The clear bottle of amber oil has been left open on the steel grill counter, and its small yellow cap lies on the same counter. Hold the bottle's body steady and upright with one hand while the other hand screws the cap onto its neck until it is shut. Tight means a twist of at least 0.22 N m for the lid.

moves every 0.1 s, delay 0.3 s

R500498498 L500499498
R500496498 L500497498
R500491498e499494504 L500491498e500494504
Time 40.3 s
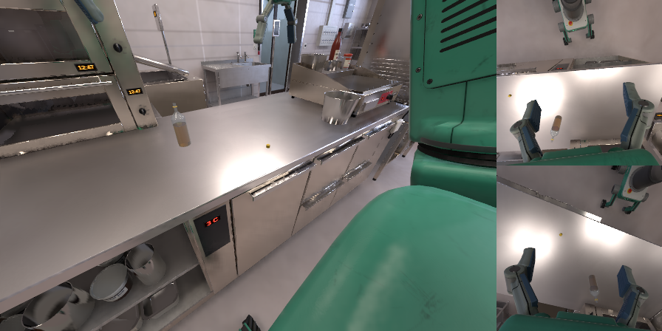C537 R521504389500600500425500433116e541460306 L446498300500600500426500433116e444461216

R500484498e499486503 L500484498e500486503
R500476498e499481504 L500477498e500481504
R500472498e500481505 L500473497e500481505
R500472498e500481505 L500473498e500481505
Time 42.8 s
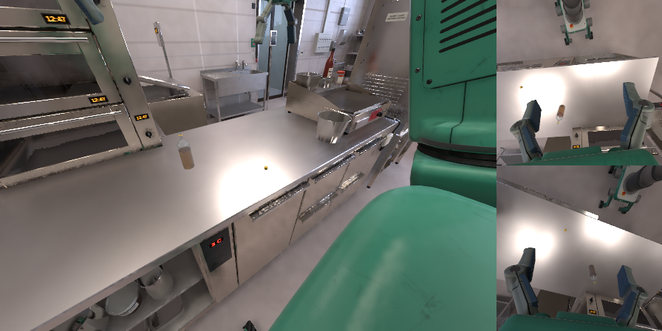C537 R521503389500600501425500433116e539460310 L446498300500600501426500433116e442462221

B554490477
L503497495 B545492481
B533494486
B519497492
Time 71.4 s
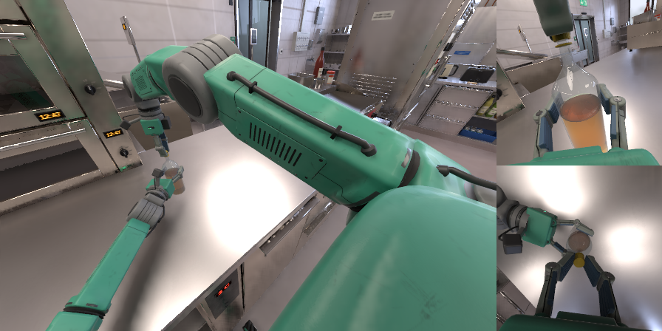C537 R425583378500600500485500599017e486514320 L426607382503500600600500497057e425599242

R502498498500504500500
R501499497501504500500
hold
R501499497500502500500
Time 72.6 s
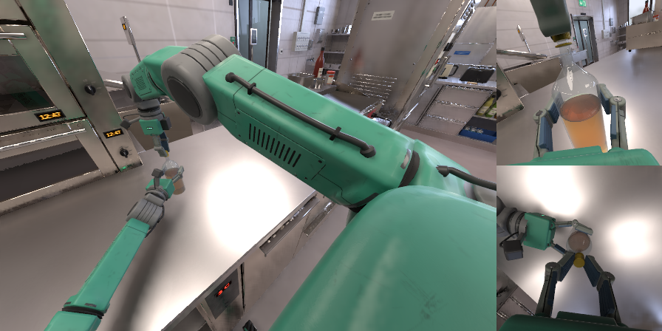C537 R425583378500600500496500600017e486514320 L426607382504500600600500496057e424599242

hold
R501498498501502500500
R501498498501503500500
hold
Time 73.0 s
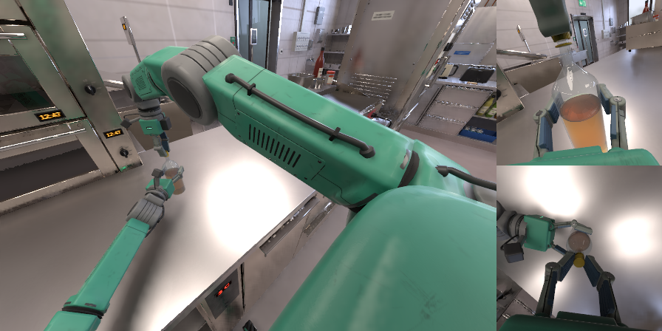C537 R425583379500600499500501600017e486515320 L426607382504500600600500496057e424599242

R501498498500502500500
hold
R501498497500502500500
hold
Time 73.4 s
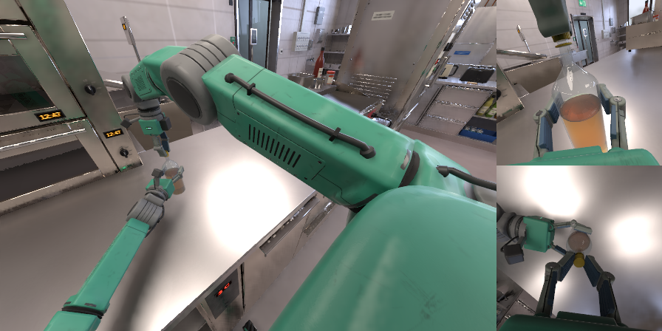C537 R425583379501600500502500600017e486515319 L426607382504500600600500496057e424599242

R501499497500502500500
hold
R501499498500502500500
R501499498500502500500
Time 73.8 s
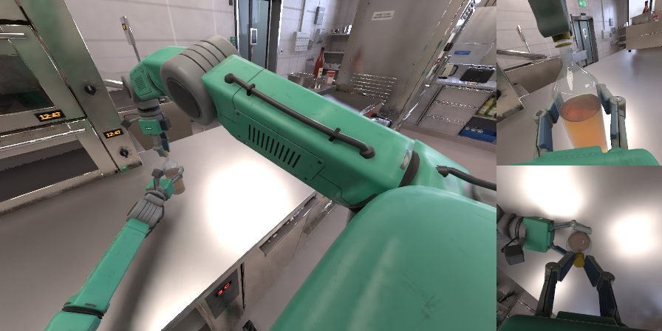C537 R425583378501600500503500600017e486515319 L426607382504500600600500496057e424599242

R501498498500502501500
R501498498500502501500
R501498498500502500500
R501498497500502500500
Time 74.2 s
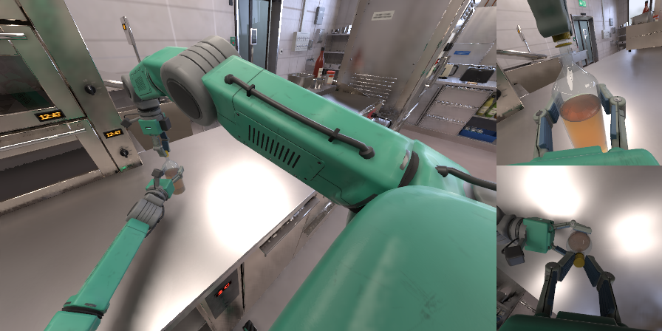C537 R425583379500600500505500600017e486514319 L426607382504500600600500496057e424599242

R501499497500503500500
R501499497500503500500
R502499498500504500500
R501499498500504500500
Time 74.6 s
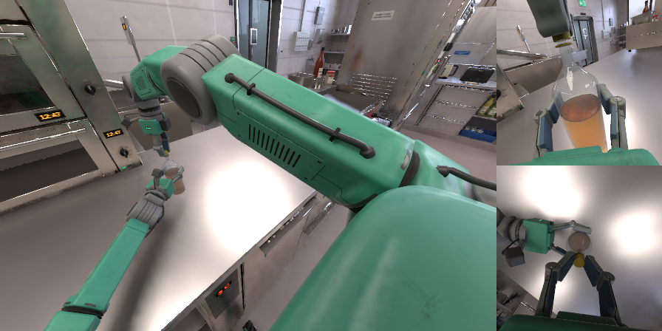C537 R425583378500600500507500600017e486514319 L426607382504500600600500496057e424599242

R501498498500500500500 L500498498500500500500
hold
R501498498500499500500
hold
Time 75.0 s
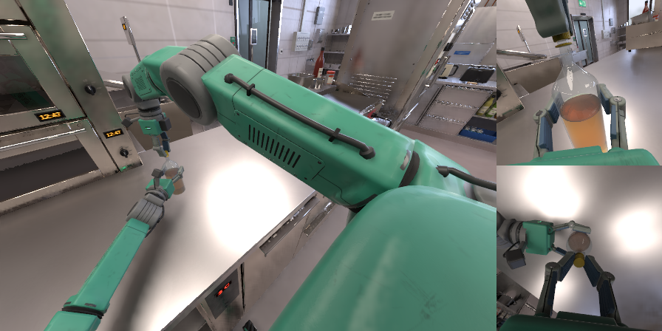C537 R425583378500600499510501600017e486515319 L426607382504500600600500496057e424599242

hold
R501499497500499500532
hold
hold
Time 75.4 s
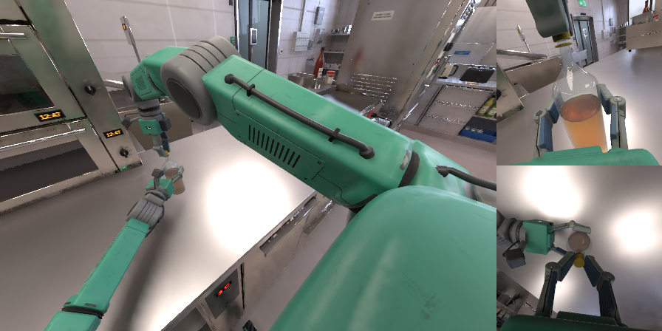C537 R425583379500600499509501600017e486515319 L426607382504500600600500496057e424599242

hold
hold
R501498498
hold
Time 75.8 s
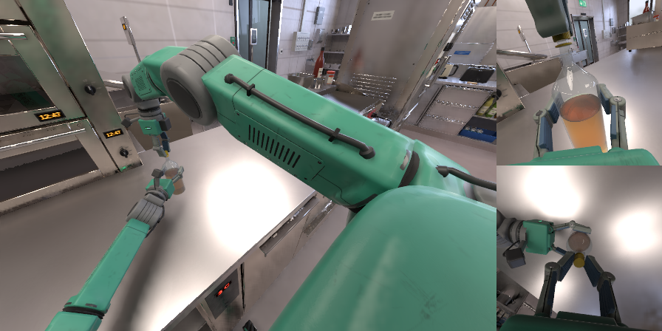C537 R425584378500600499508501600038e486515319 L426607382504500600600500496057e424599242

hold
R501497498
R501495498
R502493497501500500507
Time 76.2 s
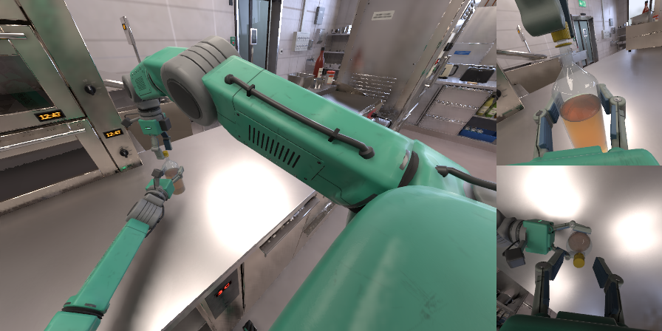C537 R425584378500600499508501600050e486515320 L426607382504500600600500496057e424599242

R502489497
R502485497500500500514
R503482498
R505480498500500500524
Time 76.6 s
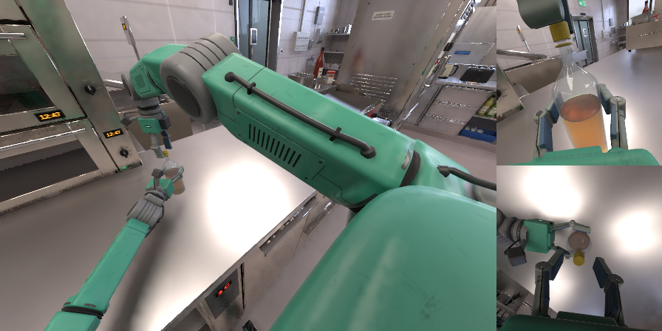C537 R425581378500600500508500600050e486513319 L426607382504500600600500496057e424599242

R508478498
R512478498500500500509
R516478499
R521480500500500500509
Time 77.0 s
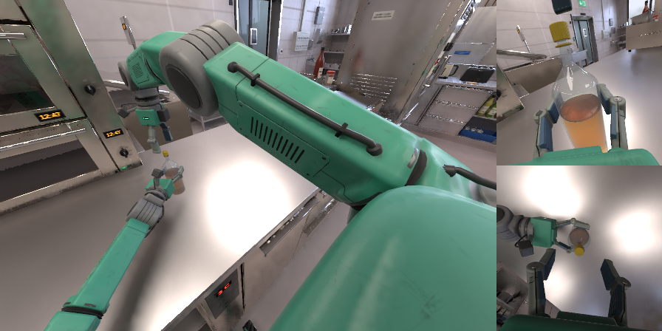C537 R427574379500600500508500600074e488509318 L426607382504500600600500496057e424599242

R527482501
R534483501500500500510
R541484501
R546486502500500499508
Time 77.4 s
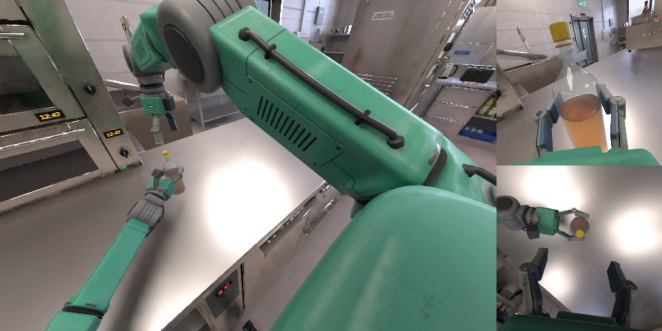C537 R436566379500600500508500600092e492498315 L426607382504500600600500496057e425599242

R550489503
R549491503500500500504
R544492502500500500500
R534494500
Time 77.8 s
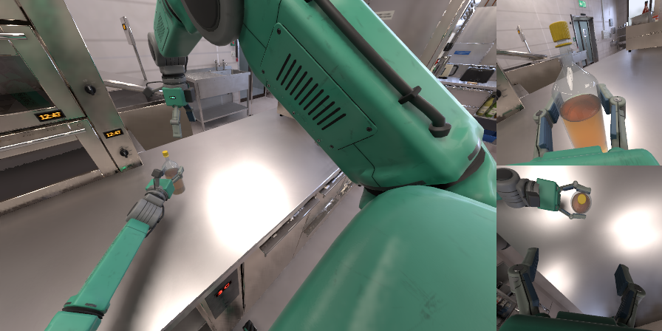C537 R452561381500600500508500600110e498487312 L426607382504500600600500496057e424599242

R523496499
R513497499
R505498499
hold
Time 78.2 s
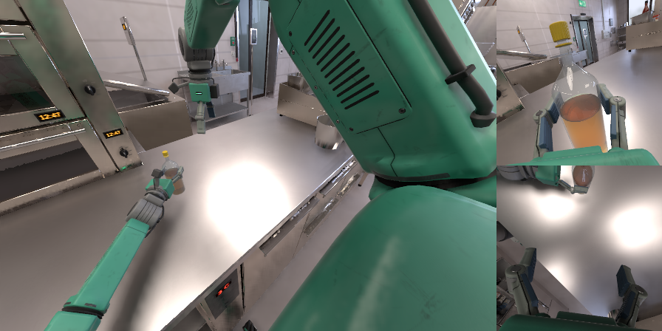C537 R470559382499600500508500600114e508477310 L425607382504500600600500496057e424599242

hold
hold
hold
hold
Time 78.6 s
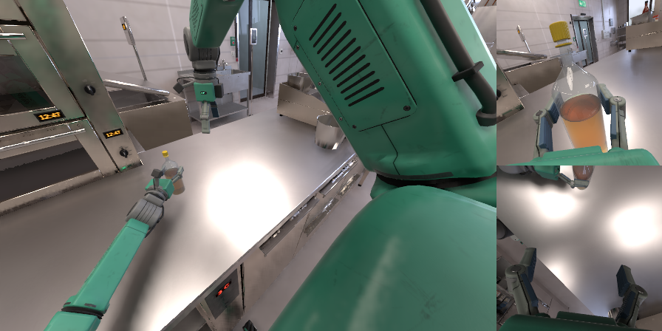C537 R471559382500600500508500600114e508476309 L425607381504500600600500496057e424599242

hold
R499497498
hold
R500498498
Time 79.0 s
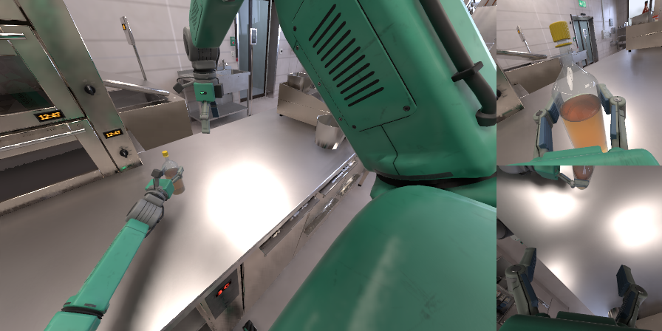C537 R471559382500600500508500600114e508476309 L425607381504500600600500496057e424599242

hold
L500498498500500500515
L500498498500500500509
hold
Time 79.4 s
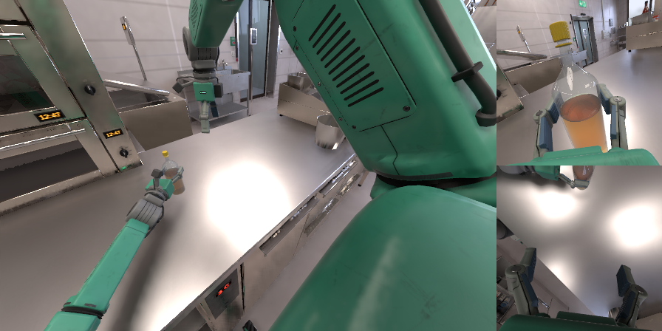C537 R471559382500600500508500600114e508477309 L425607381504500600600500496057e424599242

hold
L500498498500500500530
hold
hold
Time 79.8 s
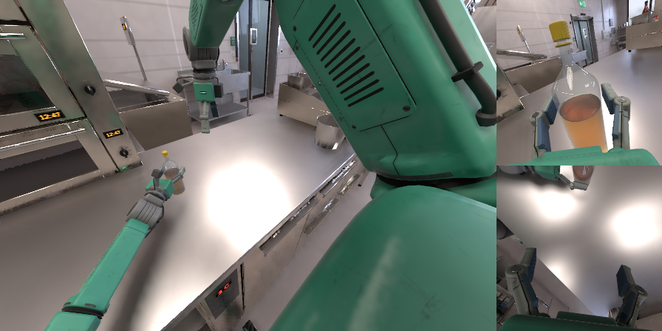C537 R471559382500600500508500600114e508477309 L425607381504500600600500496066e424599242

hold
hold
hold
hold
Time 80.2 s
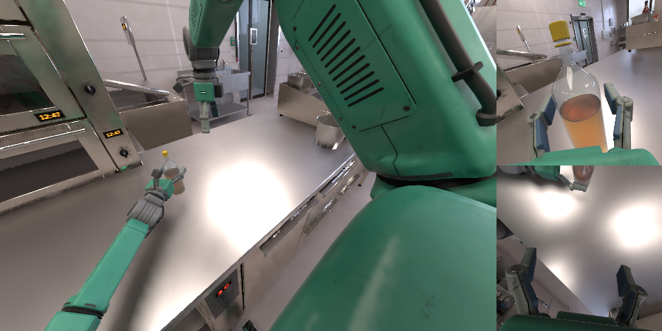C537 R471559382500600500508500600114e508476309 L425607382504500600600500496099e424599242

L500497496
L500496493
L500495489500500500503
L499494485500500500504
L499492481
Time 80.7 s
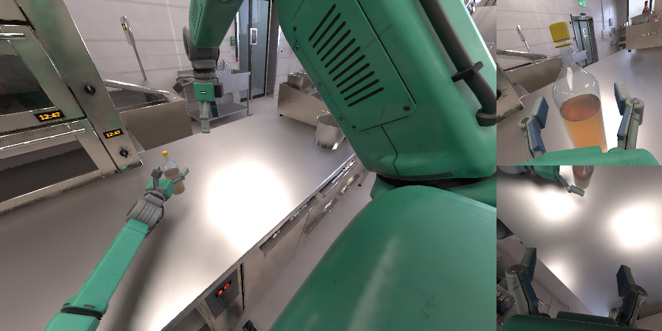C537 R471559382500600499508501600114e508476309 L425607381504500600600500496100e423600241

L499490476500500500506
L499488473
L499486472
L499485471
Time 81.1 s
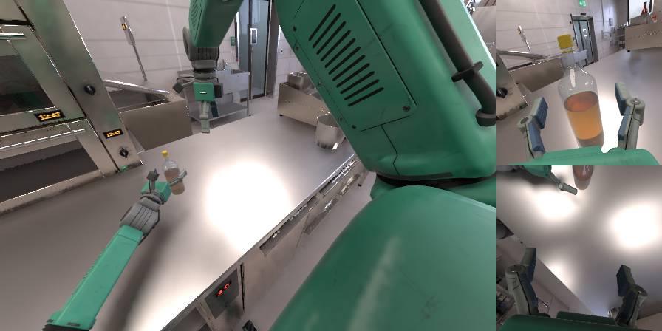C537 R471559382500600499508501600114e508477309 L425604373504501600600500496106e416604234

L499483472501500500505
L499482473
L499480473
L499479473
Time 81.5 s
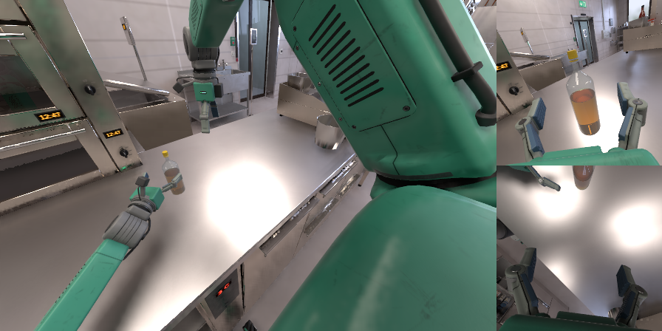C537 R471559382500600499508501600114e508477310 L425599362504500600600500496111e408607224

L499478473500501500504
L499479475
L499480478
L499482483
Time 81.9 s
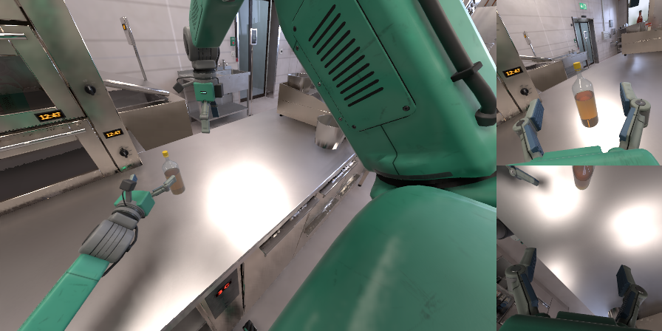C537 R471559382500600499508501600114e508477310 L424590350504500600600500496115e400607216

L500484486
L500489490
L500493494
L500496497
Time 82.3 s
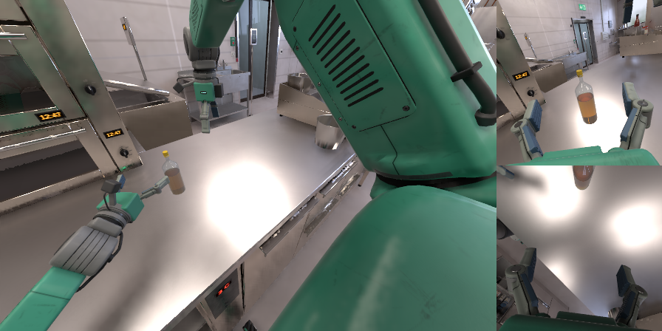C537 R471559382500600499508500600114e509477310 L424583343504500600600500496115e394605212

hold
hold
hold
hold
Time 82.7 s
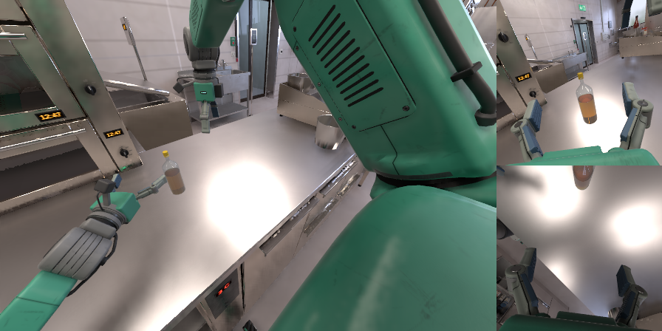C537 R471559382500600500508500600114e509477310 L424582342504500600600500496115e393605211

hold
L501499499
hold
hold
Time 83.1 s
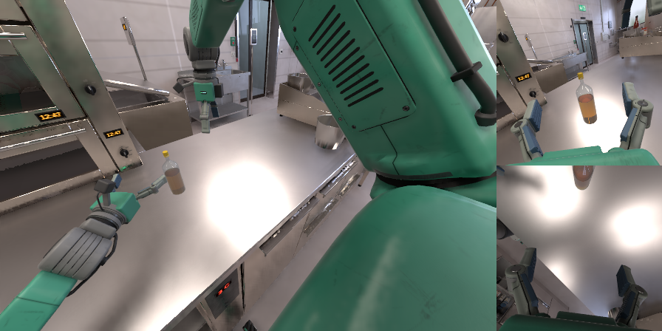C537 R471559382500600500508500600114e509477310 L424582342504500600600500496115e393605211

hold
hold
hold
hold
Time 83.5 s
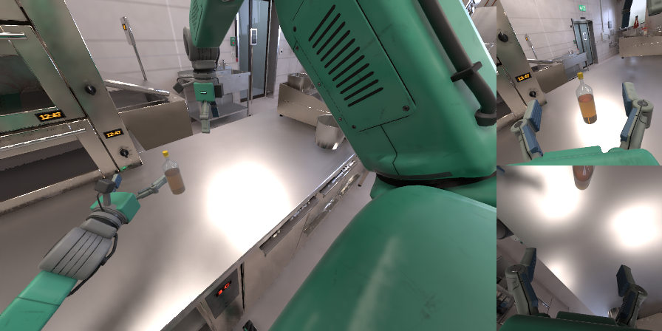C537 R471559382500600500508500600114e509477310 L424582342504500600600500496115e393605211

done
